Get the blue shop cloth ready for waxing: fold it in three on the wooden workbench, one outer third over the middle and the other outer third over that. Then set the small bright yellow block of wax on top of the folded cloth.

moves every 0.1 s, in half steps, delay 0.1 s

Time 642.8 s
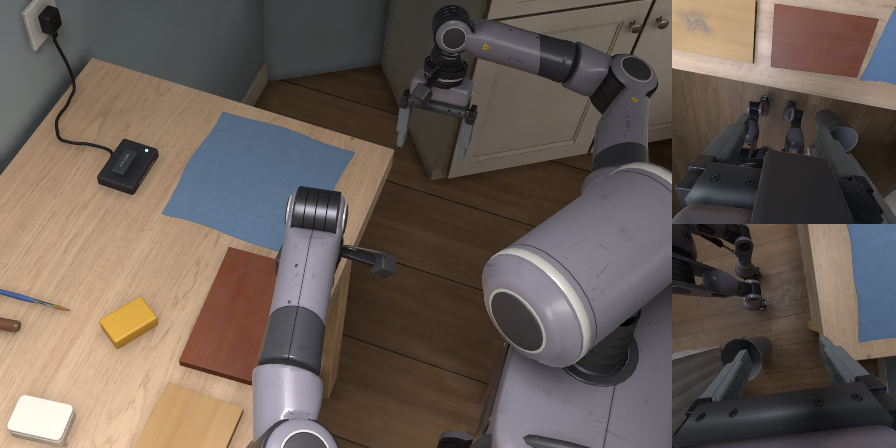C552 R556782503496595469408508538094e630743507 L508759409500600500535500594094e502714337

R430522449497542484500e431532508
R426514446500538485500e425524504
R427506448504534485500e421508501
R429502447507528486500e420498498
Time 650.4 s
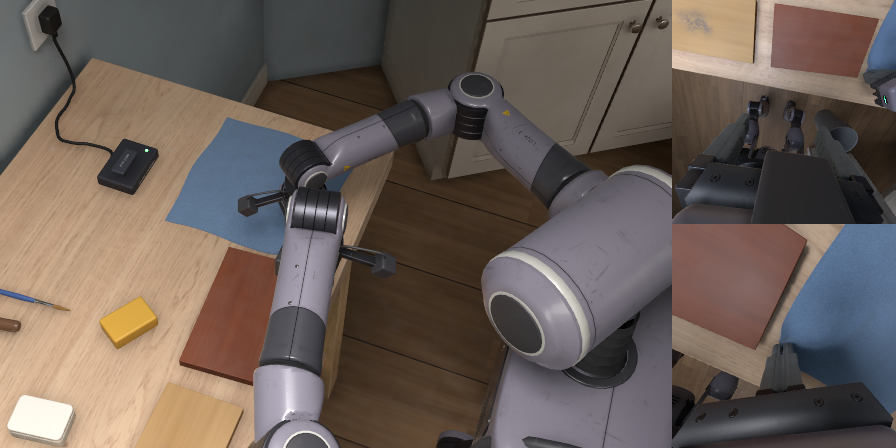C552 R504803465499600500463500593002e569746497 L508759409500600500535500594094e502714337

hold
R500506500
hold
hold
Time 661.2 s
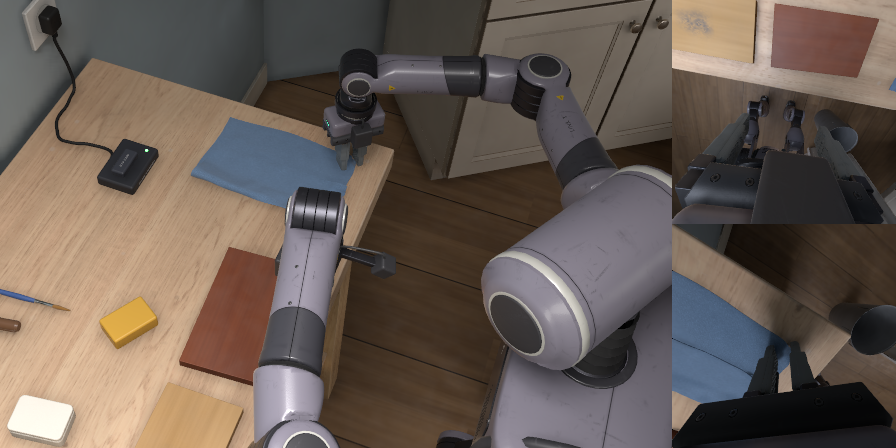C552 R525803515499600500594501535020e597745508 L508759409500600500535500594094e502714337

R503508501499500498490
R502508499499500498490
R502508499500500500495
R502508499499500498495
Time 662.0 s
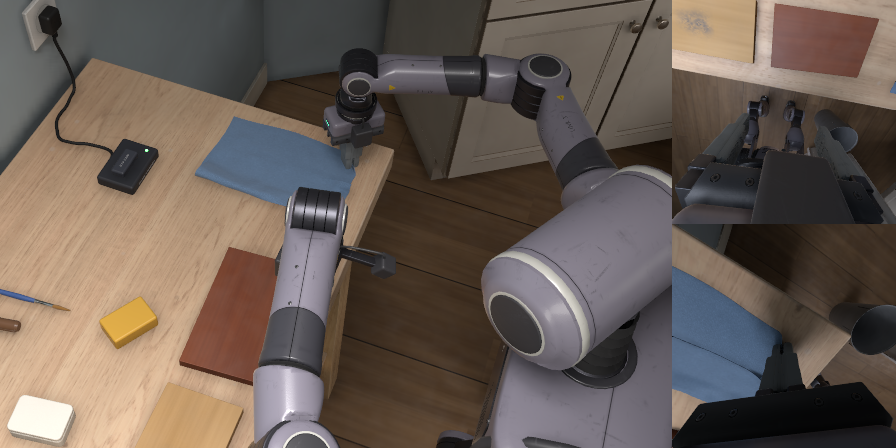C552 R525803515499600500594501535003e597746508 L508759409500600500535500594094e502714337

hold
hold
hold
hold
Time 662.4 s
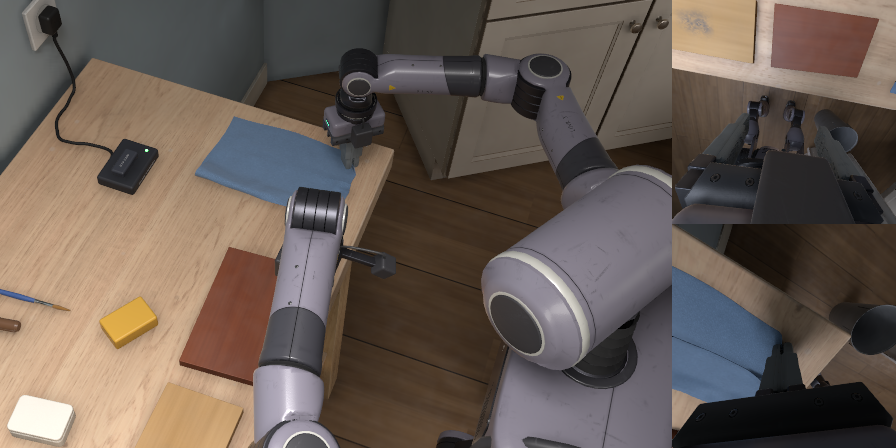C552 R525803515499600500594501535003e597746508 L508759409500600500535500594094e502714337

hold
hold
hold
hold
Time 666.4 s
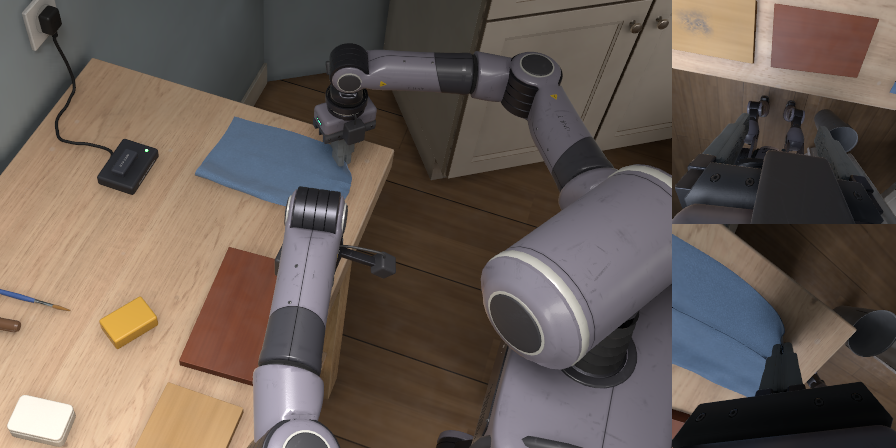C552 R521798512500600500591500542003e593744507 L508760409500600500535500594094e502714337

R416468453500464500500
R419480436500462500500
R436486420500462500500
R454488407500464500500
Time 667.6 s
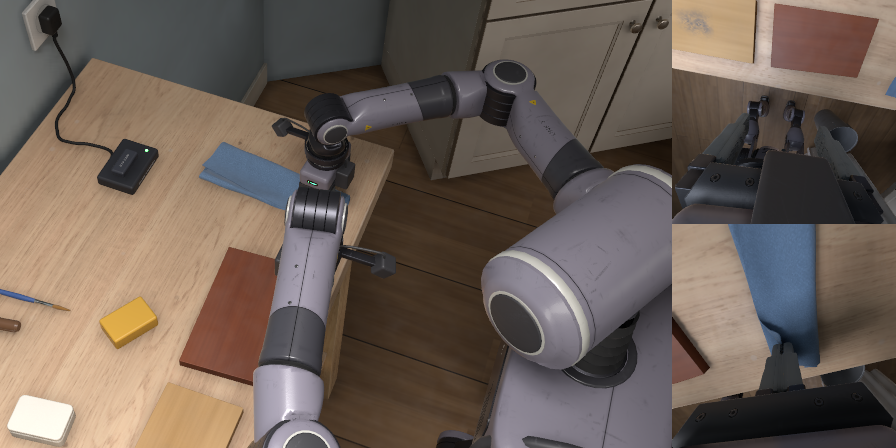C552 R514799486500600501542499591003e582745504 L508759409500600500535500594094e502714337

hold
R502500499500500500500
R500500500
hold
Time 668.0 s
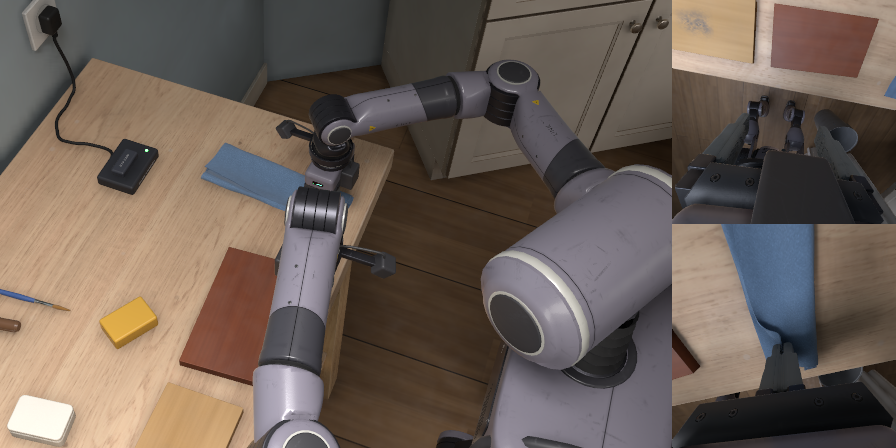C552 R515800487501600501541499591003e584746504 L508760409500600500535500594094e502714337

R500500500500500500540
R500500500500500500540
R500500500500500500540
R500500500500500500540
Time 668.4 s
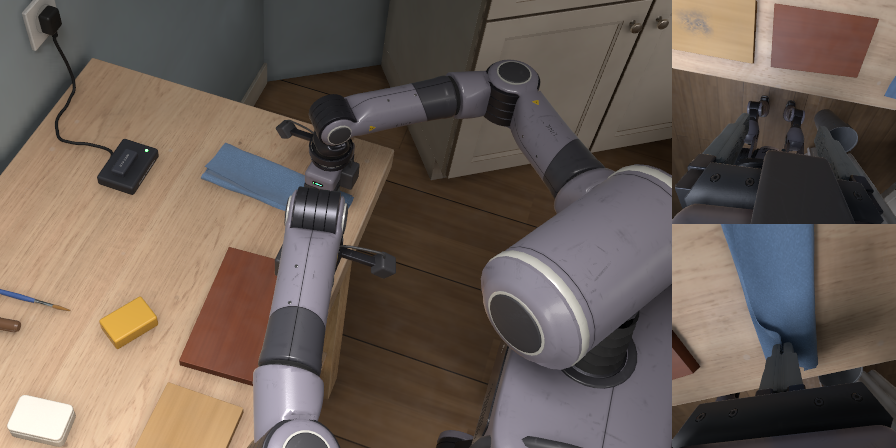C552 R515800487500600501541499591011e584746504 L508760409500600500535500594094e502714337

R500500500500500500540
R500500500500500500531
hold
hold
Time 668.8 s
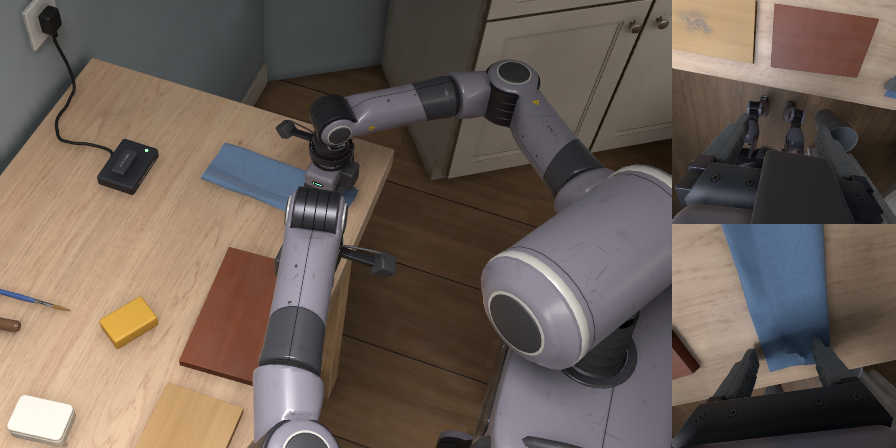C552 R515800487500600501541499591074e584746504 L508760409500600500535500594094e502714337

R499500498
R494498483
R486492465499500503500
R475468450497496504500e473484490 Le500500500
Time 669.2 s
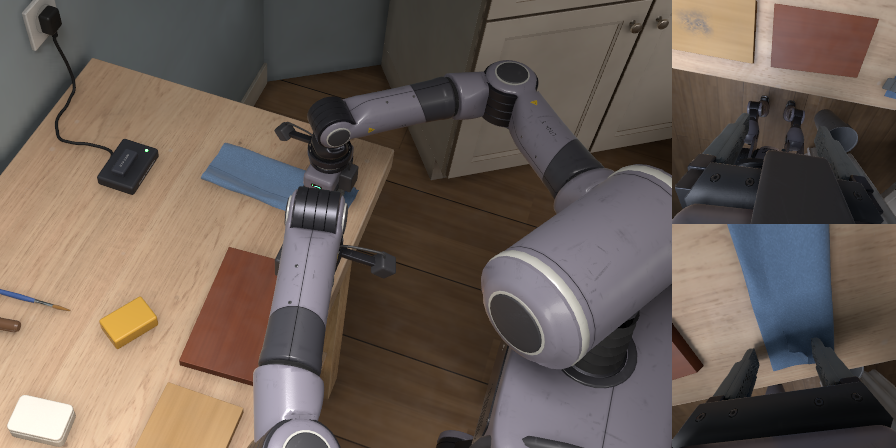C552 R514800484500600501541499591074e583746504 L508760409500600500535500594094e502714337

R465446444494488507500
R450432446490474516500
R437436450485462525500
R421458444483456530500
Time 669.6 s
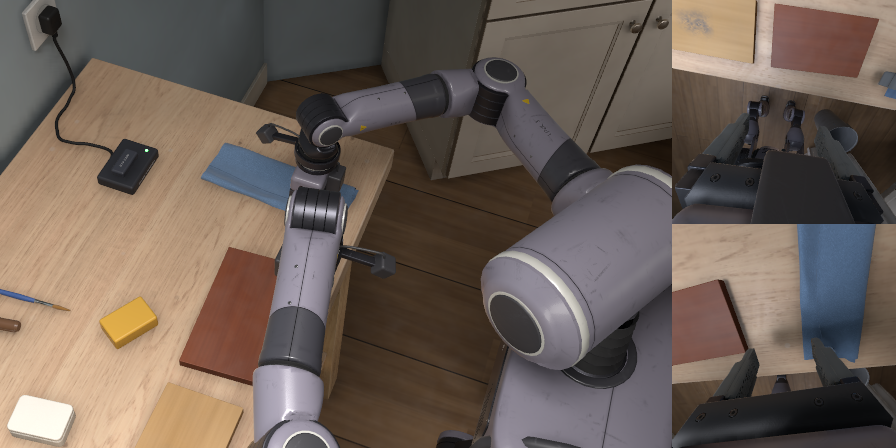C552 R505788473491599494527508596074e577743501 L508760409500600500535500594094e502714337

R406484436485456534500
R399498430487456535500
R399500430490456536500
R399498430494458538500
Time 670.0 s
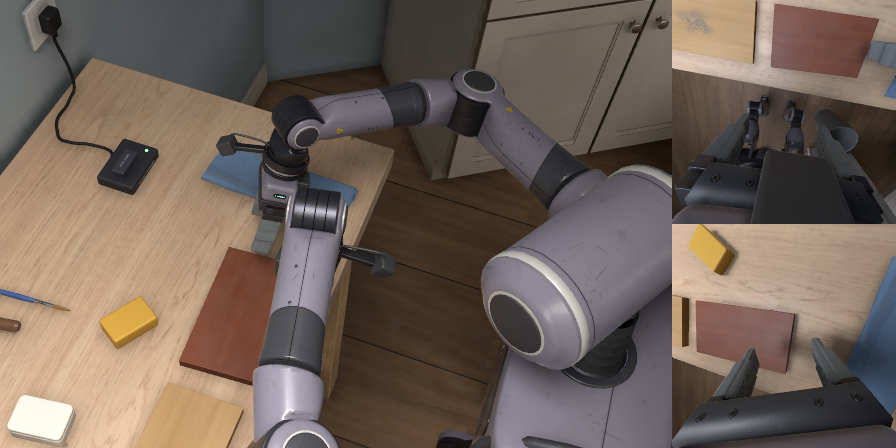C552 R485784459473594478491520598074e568744496 L508760409500600500535500594094e502714337

R400496432494460540500
R400498432496460544500
R401498434499462545500
R400496432501464546500
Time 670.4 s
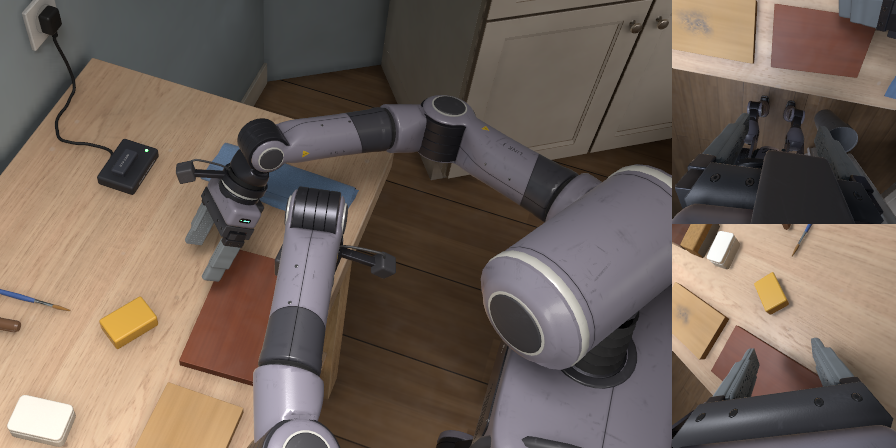C552 R463783444455582464457515589074e557749486 L508759409500600500535500594094e502714337

R403500435502468543500
R417518444501480530500
R432538454500492513500
R453540469
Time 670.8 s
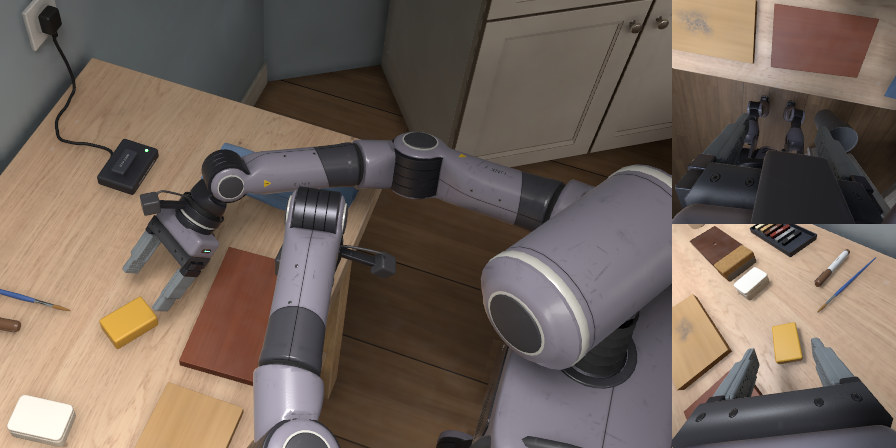C552 R446784433444570456438501579074e547753471 L508759409500600500535500594094e502714337

R469532481
R486518493
hold
hold
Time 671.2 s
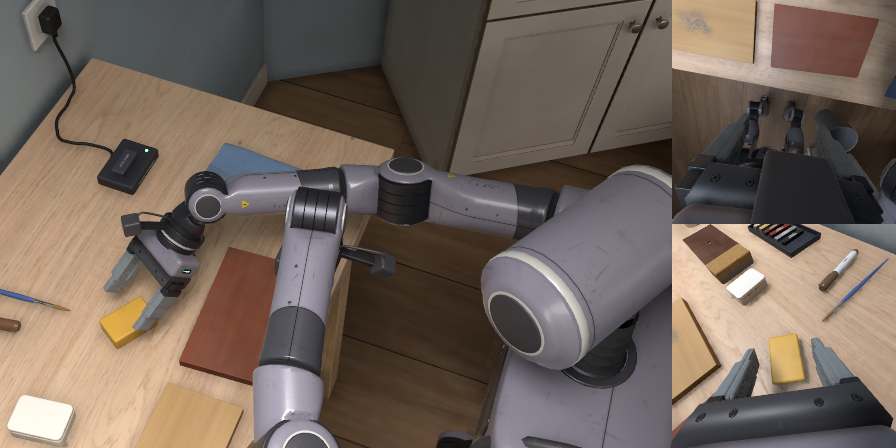C552 R438790428444569455438501578074e541754459 L508760409500600500535500594094e502714337

hold
R500502500
hold
hold
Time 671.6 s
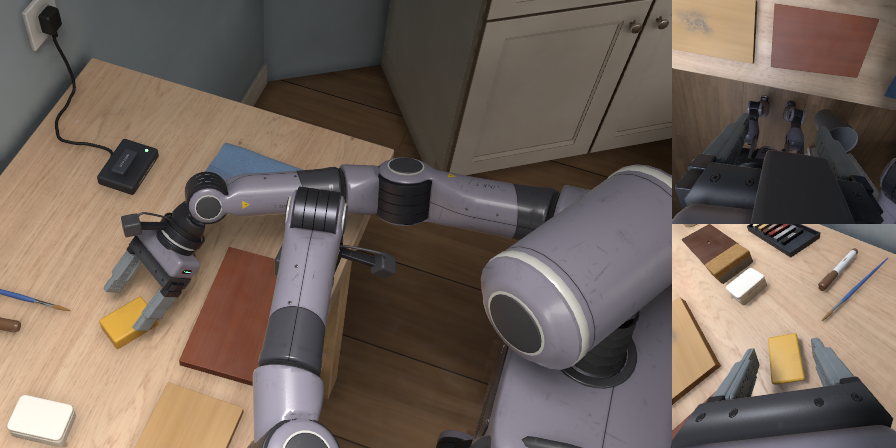C552 R438791428444569455438500579074e541754459 L508760409500600500535500594094e502714337

hold
R501518497
R501536497501498502500
R501542497
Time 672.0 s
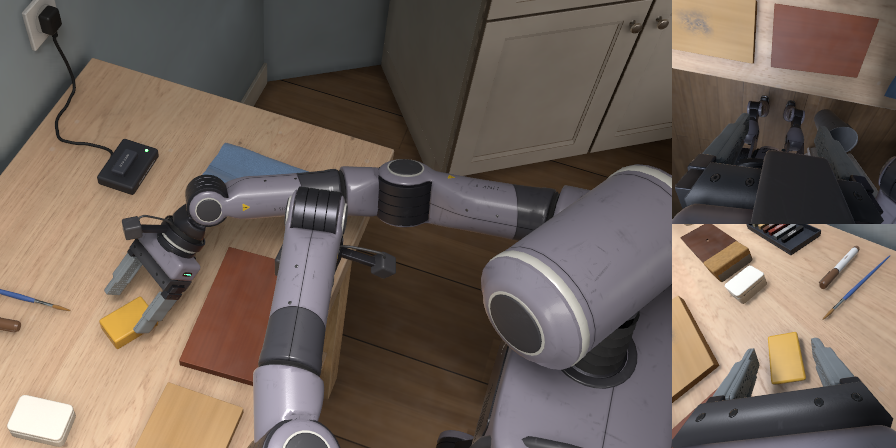C552 R439792428444569455438500579074e541755459 L508759409500600500535500594094e502714337

R500534500
R500520500
hold
R500500500
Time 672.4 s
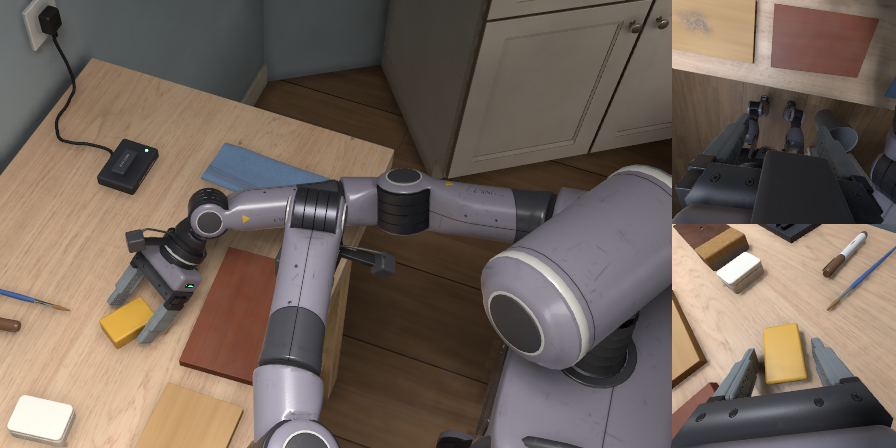C552 R439799428443569455437500578074e542758458 L508760409500600500535500594094e502714337

hold
hold
hold
hold
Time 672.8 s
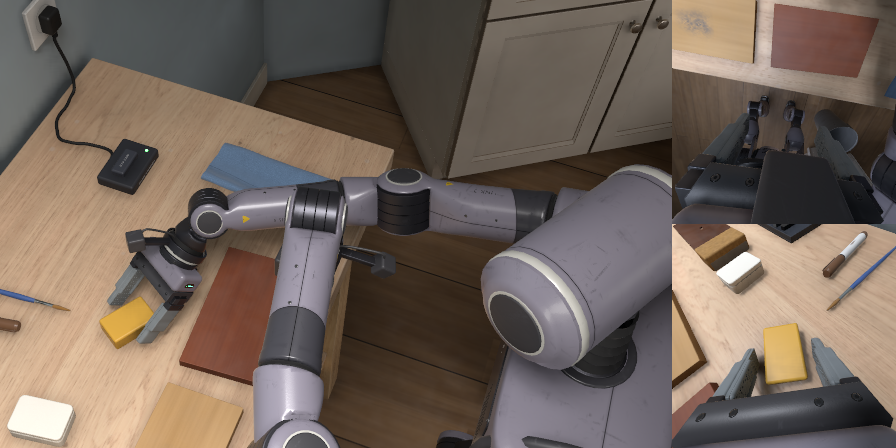C552 R439799427443569455437500578074e542758458 L508760409500600500535500594094e502714337

R500498500
hold
hold
hold
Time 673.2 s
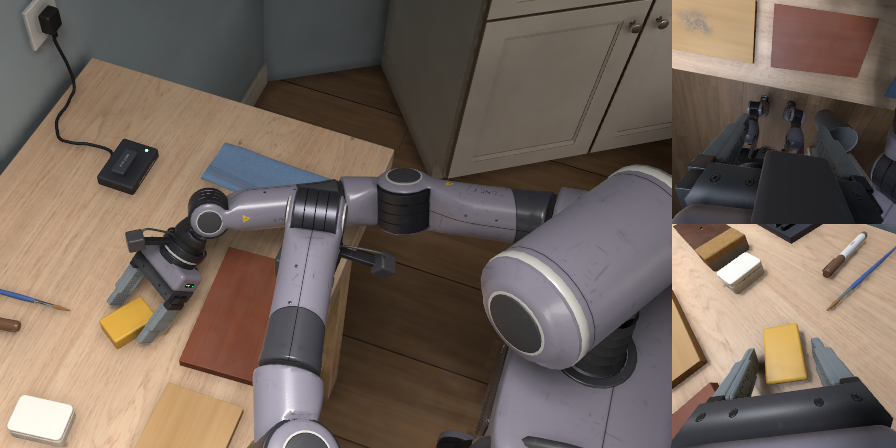C552 R439799427443569455438500578074e542758458 L508760409500600500535500594094e502714337

R500500500500500500460
R500500500500500500460
R500500500500500500460
R500500500500500500460
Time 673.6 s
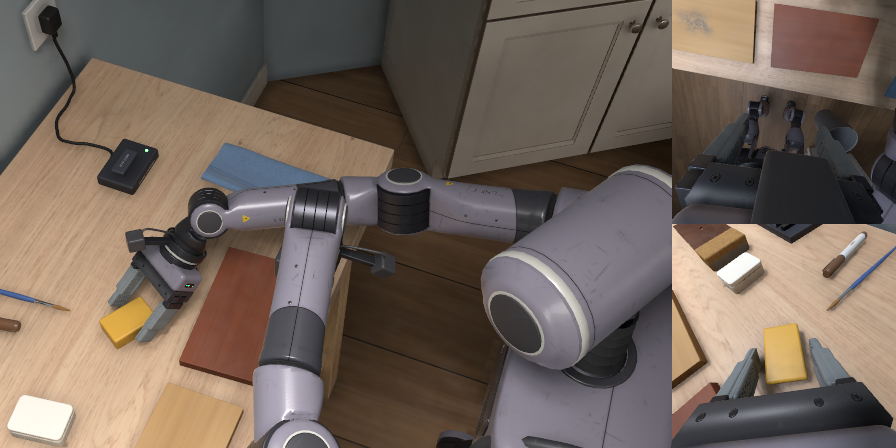C552 R439799427443569455438500578055e542758458 L508760409500600500535500594094e502714337

R500500500500500500490
R500500500500500500490
R500490500500500500490
R501474502
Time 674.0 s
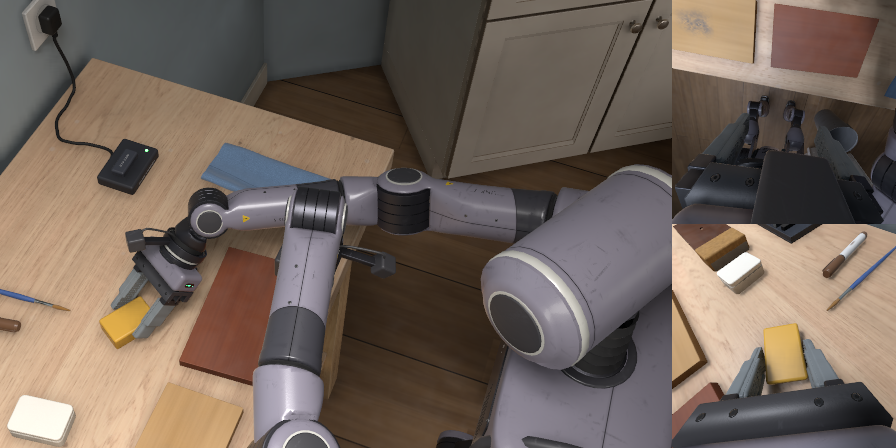C552 R439799427443569455438500578053e542758458 L508760409500600500535500594094e502714337

R507452510500502500500
R515434524500506500500
R528436542500514500500
R544456561500524500500
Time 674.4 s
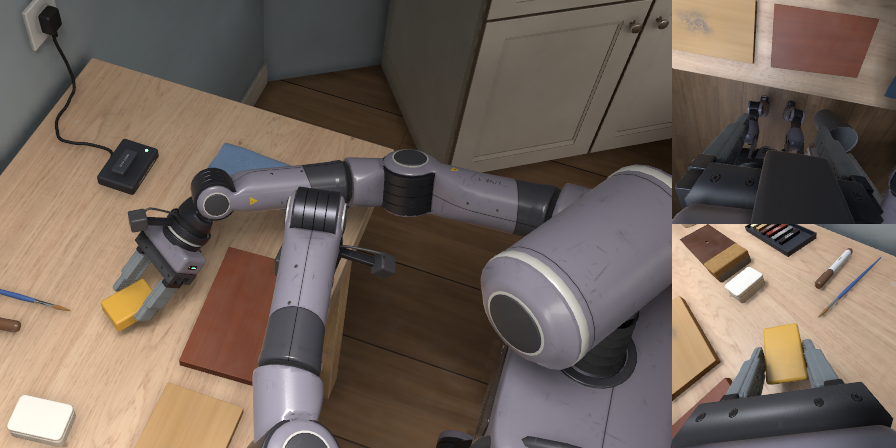C552 R441788431442569457440499580053e543755464 L508760409500600500535500594094e502714337

R555478576499530498500
R561492584499534498500
R563498588499536498500
R566500589499538498500
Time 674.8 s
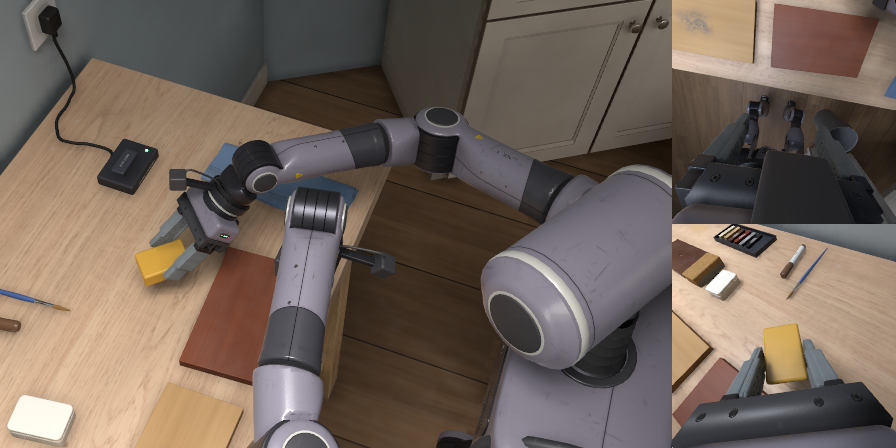C552 R453784448434569472461499592053e556753484 L508760409500600500535500594094e502714337

R564500589500538500500
R565502591500540500500
R564502589499540498500
R566500590499538498500e566492538
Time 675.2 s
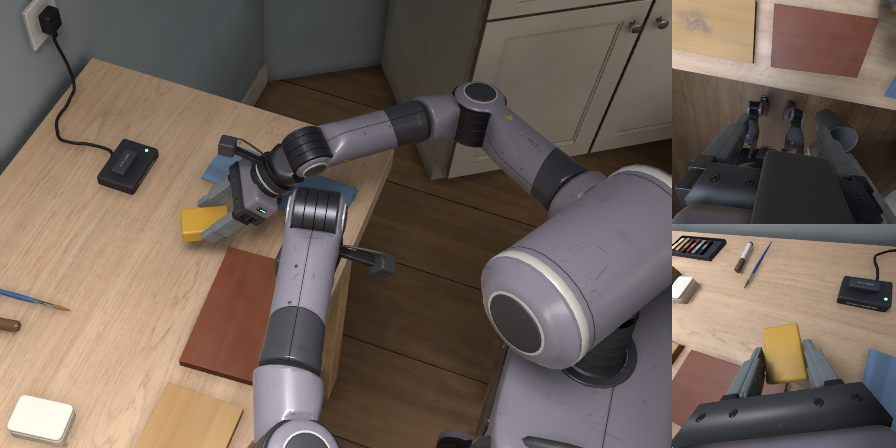C552 R467784467428569492489500599053e571752497 L508760409500600500535500594094e502714337

R566500590500538500500e566490533
R566500590500538500500e566490529
R566500590500536500500
R566502589499536498500
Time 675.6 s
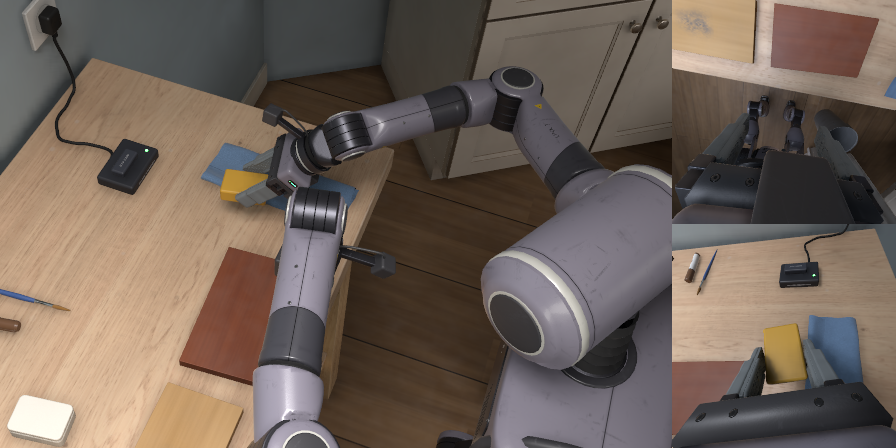C552 R482783486429569512517500599053e586750505 L508760409500600500535500594094e502714337

R558518577501530497500
R543540555502518499500
R529550537500510500500
R518542525500506500500
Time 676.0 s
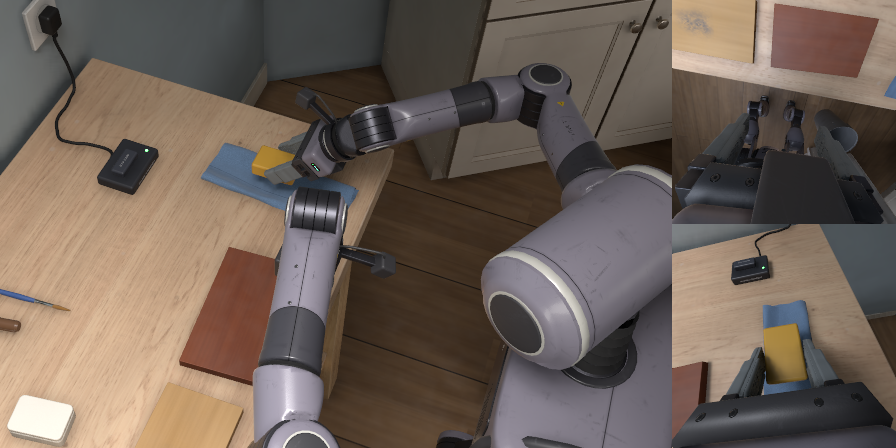C552 R494789501433570525535500594053e599750508 L508760409500600500535500594094e502714337

R510526513
hold
hold
hold
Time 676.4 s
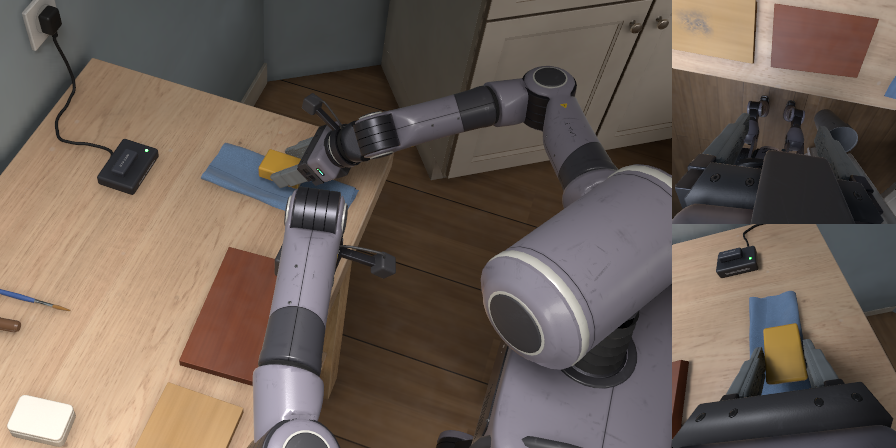C552 R495794503433570526537500593053e601752508 L508760409500600500535500594094e502714337

R500502500
R500506500
R500510500
R500512500
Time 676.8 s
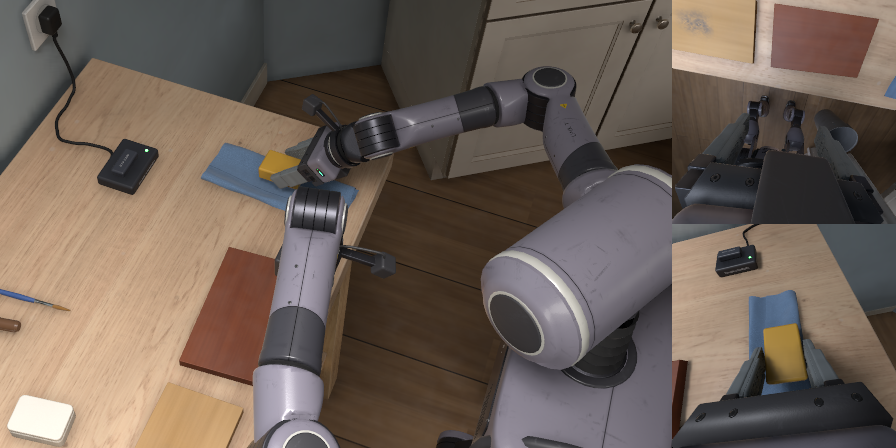C552 R495795503433570526537500593053e601752508 L508760409500600500535500594094e502714337

R500512500
R500512500
R500510500
R500510500
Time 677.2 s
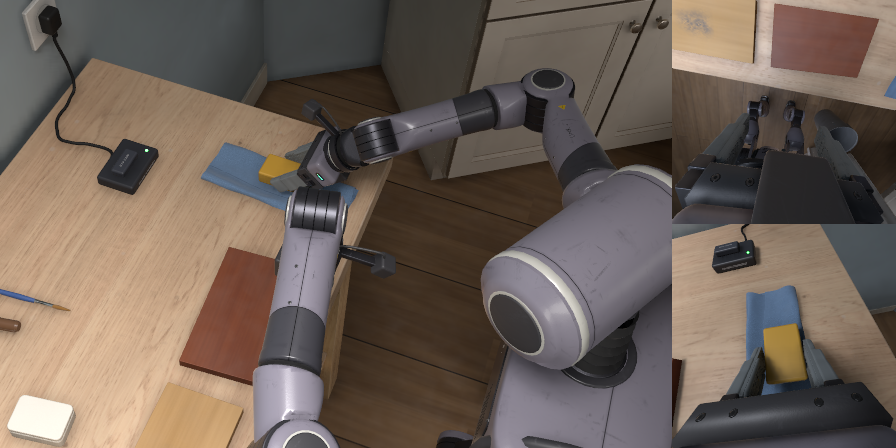C552 R495797503433570526537500593053e601753508 L508760409500600500535500594094e502714337

R502512499
R500498500
R500496500
hold
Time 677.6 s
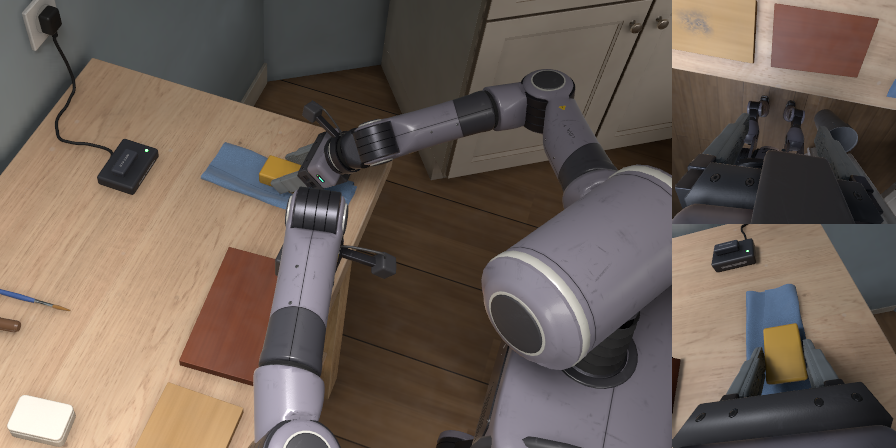C552 R495798503433570526537500593053e601753508 L508759409500600500535500594094e502714337

hold
hold
hold
R497500495
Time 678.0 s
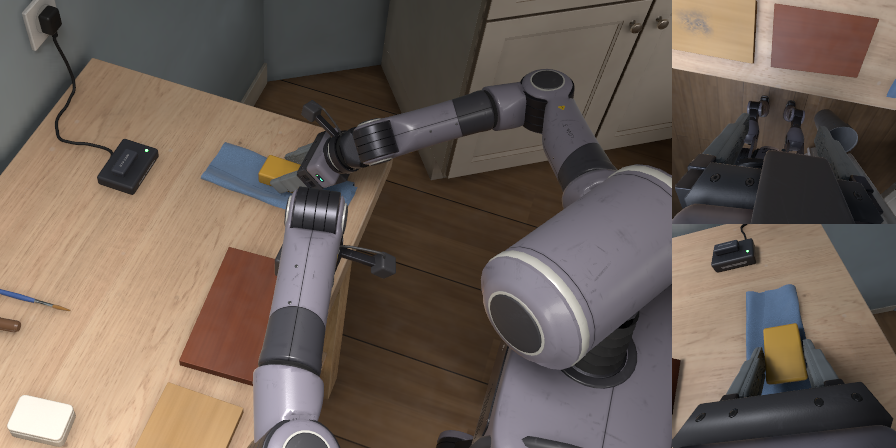C552 R495798503433570526537500593053e601753508 L508760409500600500535500594094e502714337

R496500486
R494500483
R494500483
R493500486
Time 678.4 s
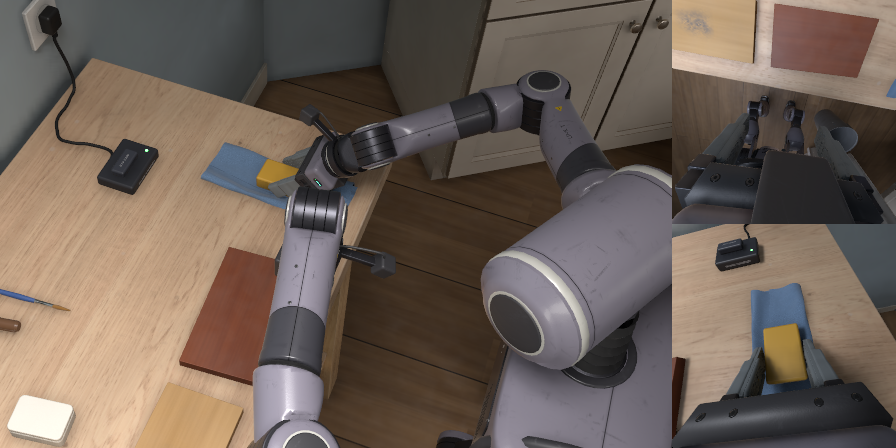C552 R494798501433570526537500593053e600754508 L508760409500600500535500594094e502714337

R494498487
hold
R498500496
hold
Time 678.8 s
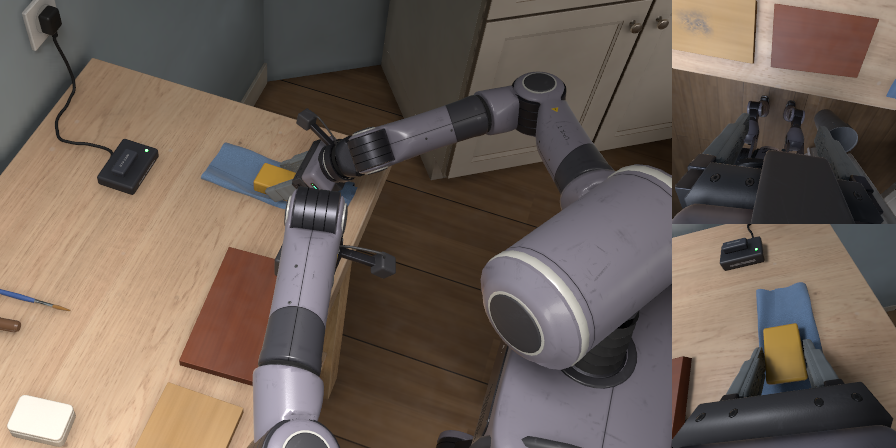C552 R493798499433570526537500593053e598754507 L508760409500600500535500594094e502714337

hold
R505498511
R510496522
R512496525
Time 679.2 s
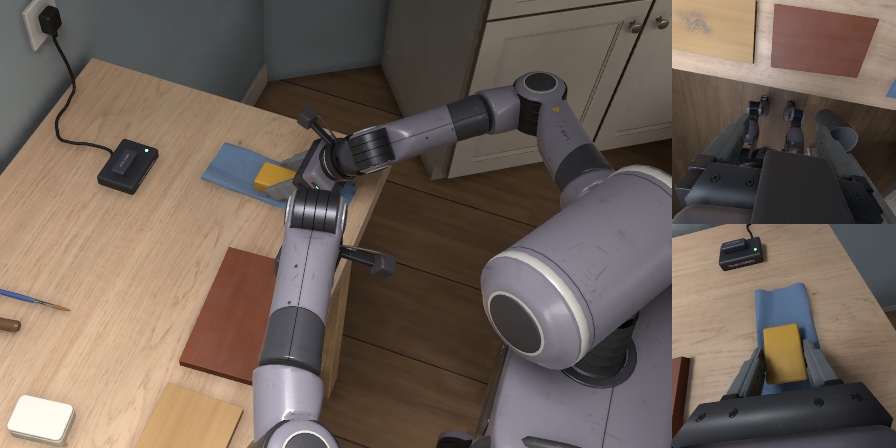C552 R494798499433570526537500593053e599754507 L508760409500600500535500594094e502714337

R509500524
R506504517
R503506507
hold
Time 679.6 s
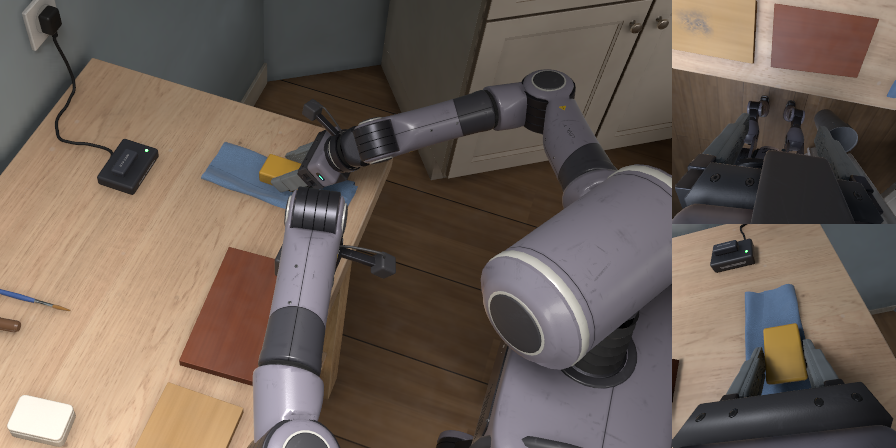C552 R496798504433570526537500593053e602754508 L508760409500600500535500594094e502714337

R499502498
R497502493
R495502489
R493502486
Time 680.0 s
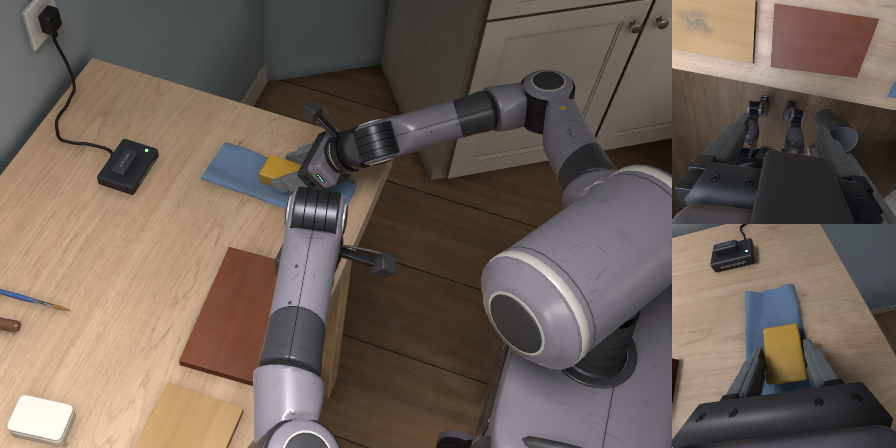C552 R496798504433570527537500593053e602754508 L508759409500600500535500594094e502714337

R493502486
R493502486
R494502487
R497502493
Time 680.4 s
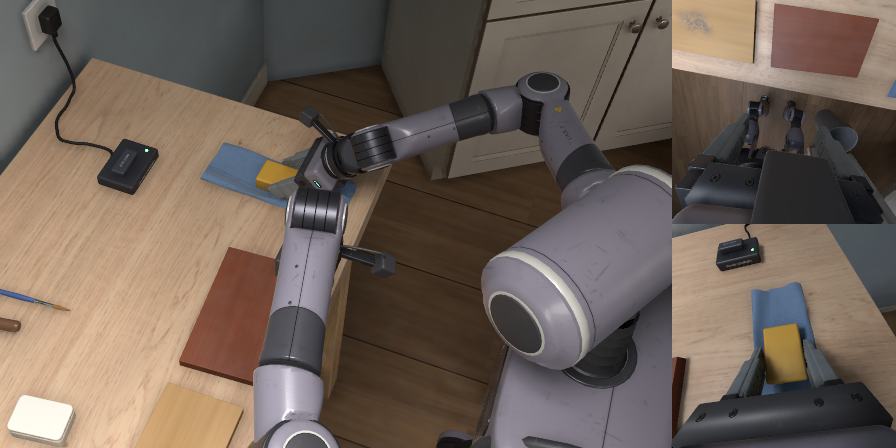C552 R494798500433570526537500593053e600754508 L508760409500600500535500594094e502714337

hold
hold
R500502500500500500518
hold
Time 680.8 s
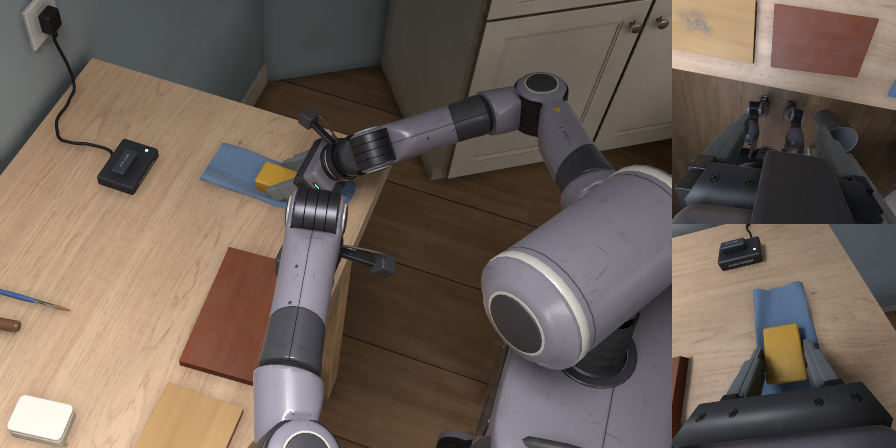C552 R494798500433570526537500593053e599755507 L508759409500600500535500594094e502714337

hold
hold
hold
hold
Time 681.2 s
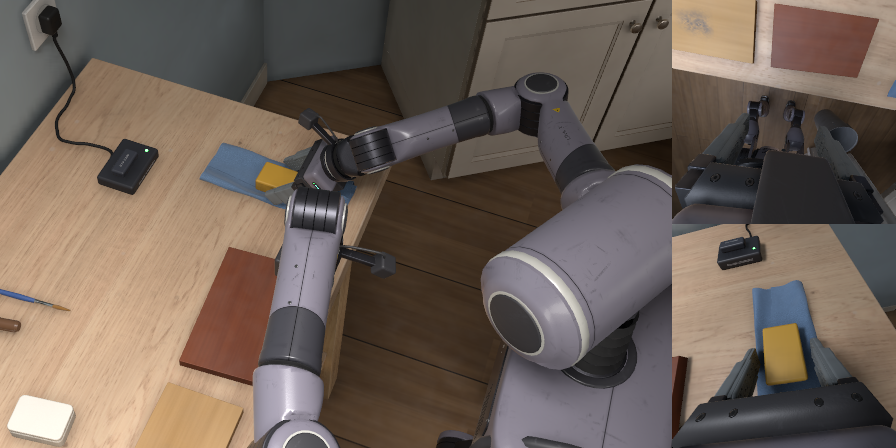C552 R494799500433570526537500593071e599755507 L508760409500600500535500594094e502714337

hold
hold
R500496500
R500482500
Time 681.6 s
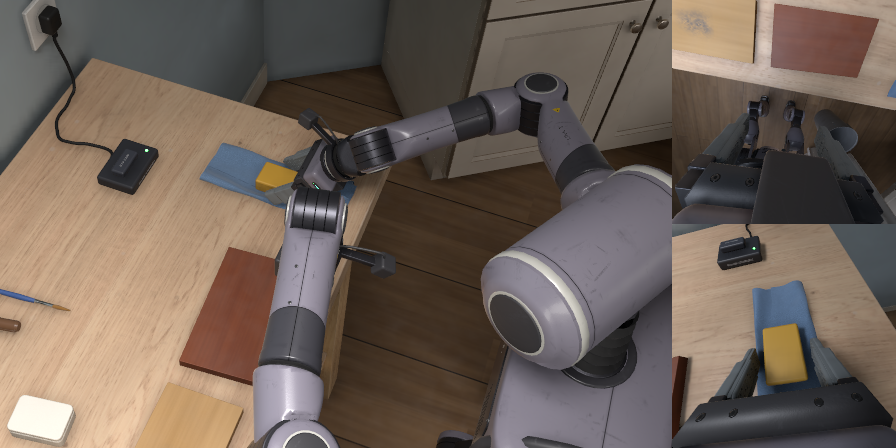C552 R494799500433570526537500593071e599755507 L508760409500600500535500594094e502714337

R500466500499500498500
R508460498501494488500
R518466496504486476500
R526480494506476462500
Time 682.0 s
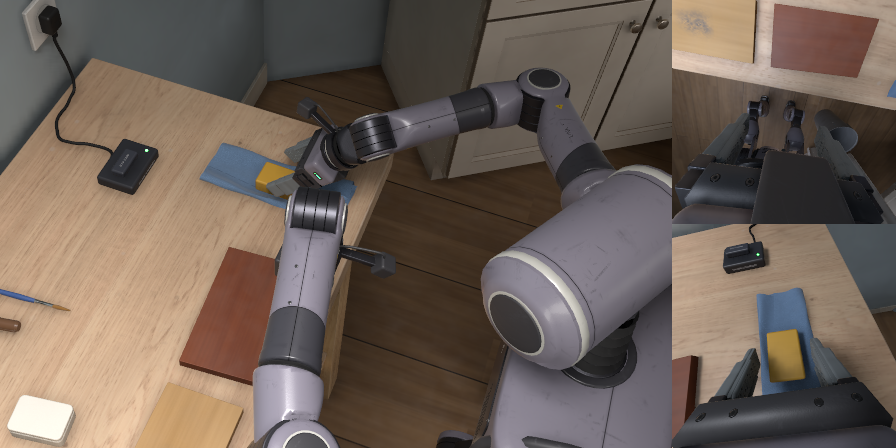C552 R495792499437573525534497594071e599753508 L508760409500600500535500594094e502714337

R533498491505470454500
R538504491503466450500
R540504490500462449500e469476495
R540502490497460451500
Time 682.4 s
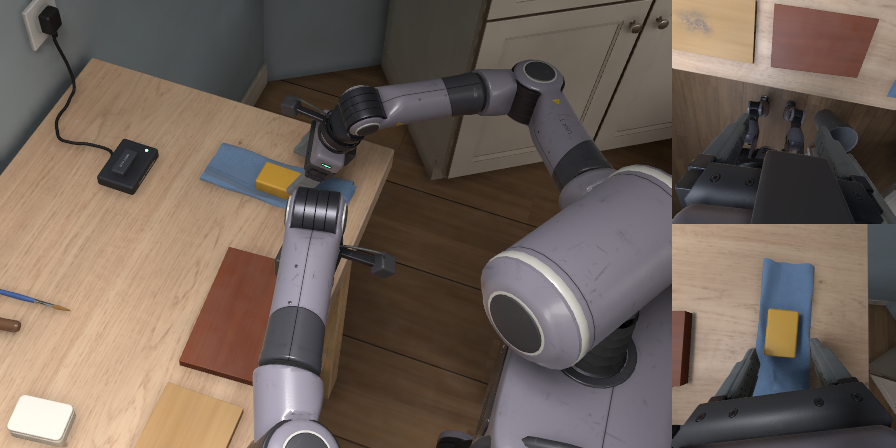C552 R502791498457589517512487598071e595748507 L508760409500600500535500594094e502714337

R540500492496462453500
R540502490492462455500
R538500491489464459500
R534498493492476473500
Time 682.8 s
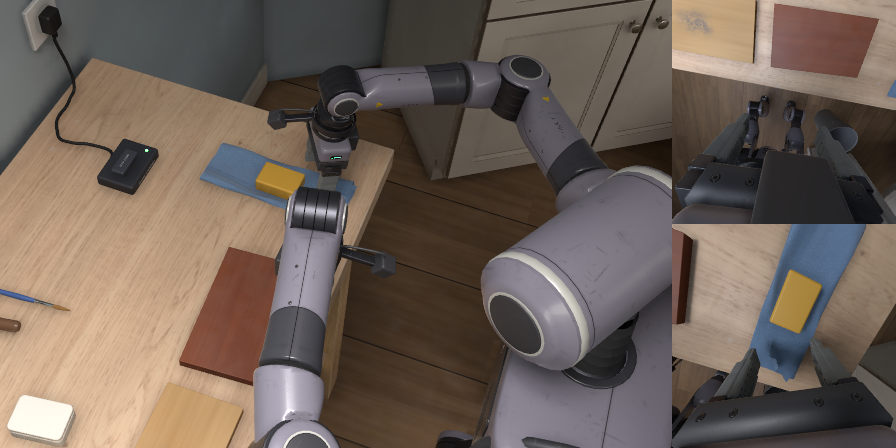C552 R511791495491600503476495597071e588745506 L508759409500600500535500594094e502714337

R529498495496488486500
R519500498
R506500499
R500500500500500500500
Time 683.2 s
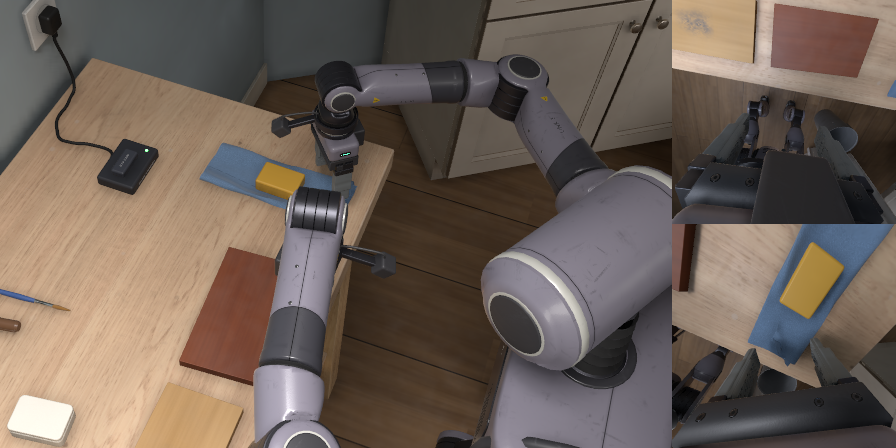C552 R516791494500600500467500594071e587744505 L508759409500600500535500594094e502714337

hold
R500500500500500500460
R502504504500500500460
R503508507500500500460
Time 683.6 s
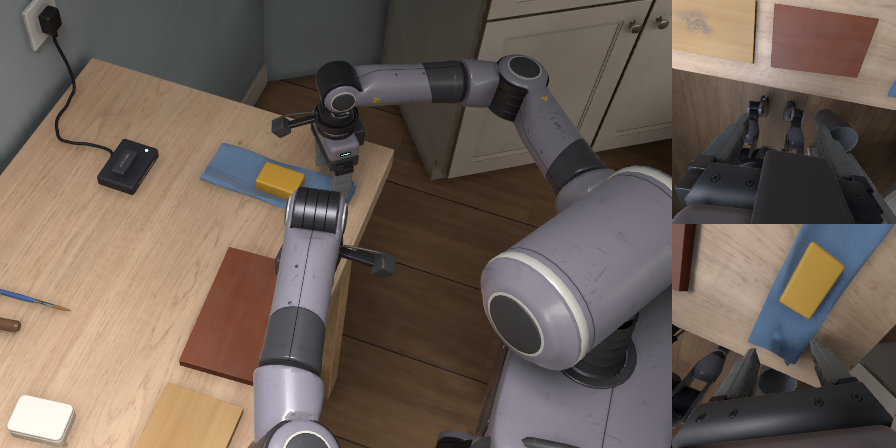C552 R516791494500600500467500594071e587744505 L508760409500600500535500594094e502714337

R502510510
R502512508500500500460
R503516507500500500469
R503516507
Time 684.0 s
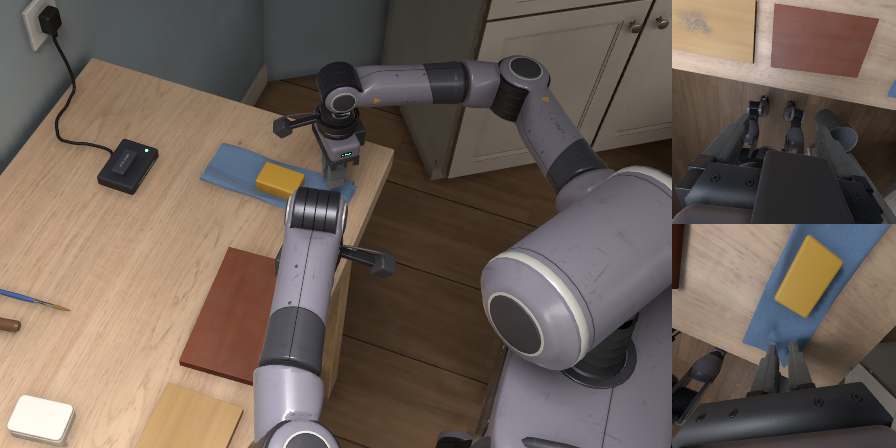C552 R517793496500600500467500594001e588745506 L508760409500600500535500594094e502714337

R503516505
R503518505
R502520504
R500522500
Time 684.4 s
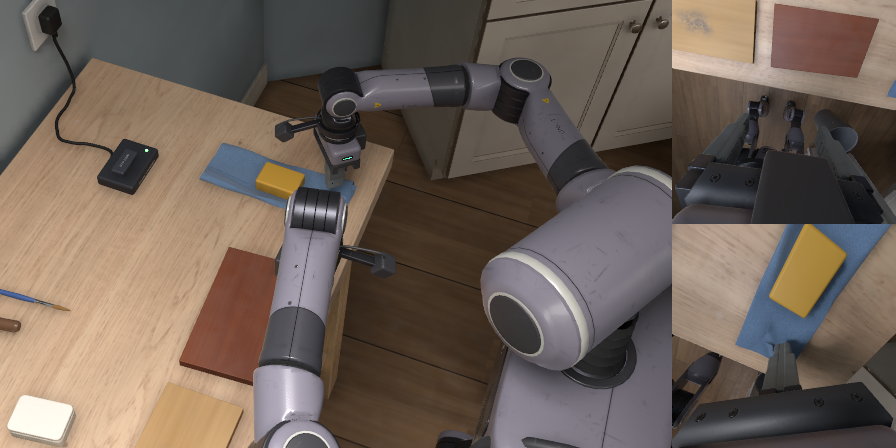C552 R518797497500600500467500594000e589746506 L508760409500600500535500594094e502714337

R501520497
R502516495
R505510487
R508504479
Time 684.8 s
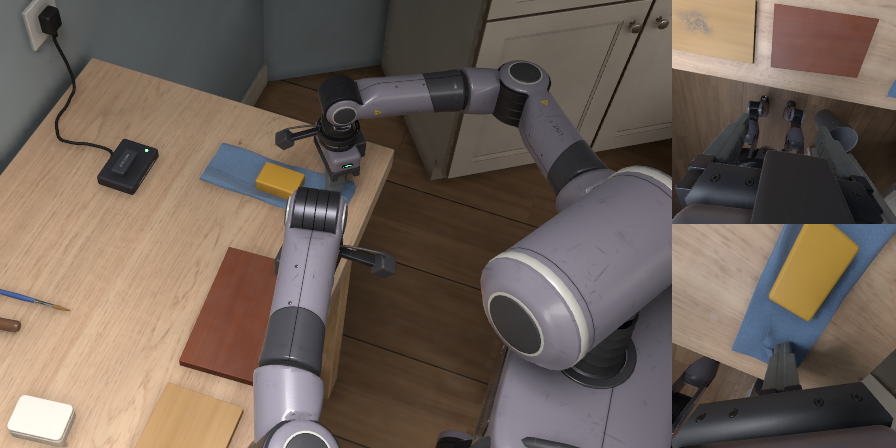C552 R518801497500600500467500594000e589748506 L508760409500600500535500594094e502714337

R510502473
R511502471
R511500471
R510500473
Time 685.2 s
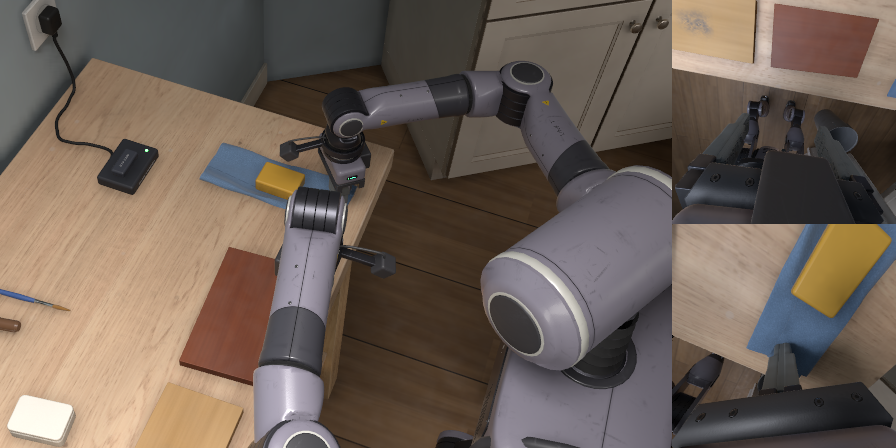C552 R520802491500600500467500594000e590748506 L508760409500600500535500594094e502714337

R510500473
R510498473
R508490479
R505482487
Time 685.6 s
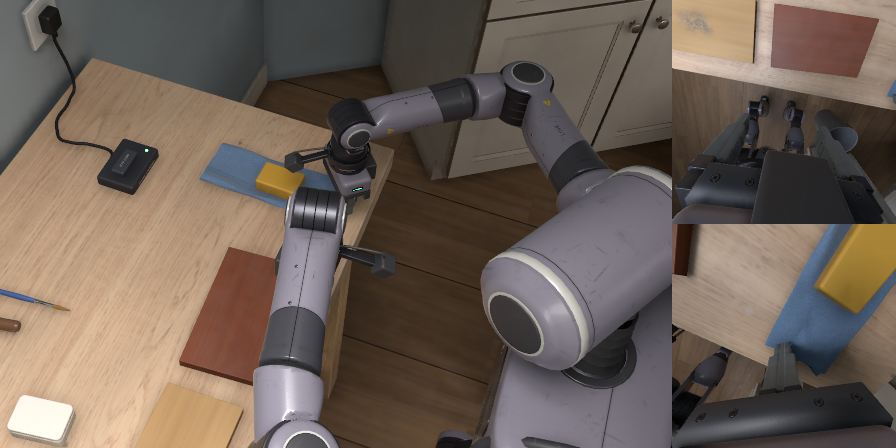C552 R522801485500600500467500594000e591748506 L508760409500600500535500594094e502714337

R501470493
R501464497
R500476500
hold
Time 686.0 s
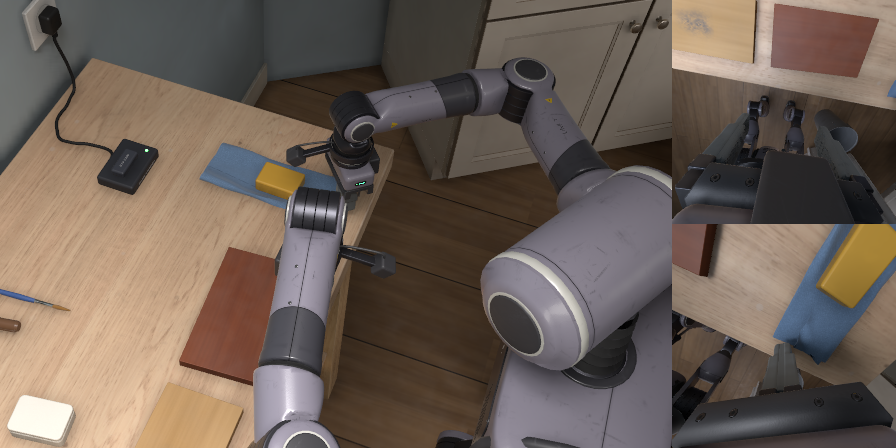C552 R522795484500600500467500594000e590746507 L508760409500600500535500594094e502714337

R500500500
hold
R502498499500500500540
R505482497500500500540
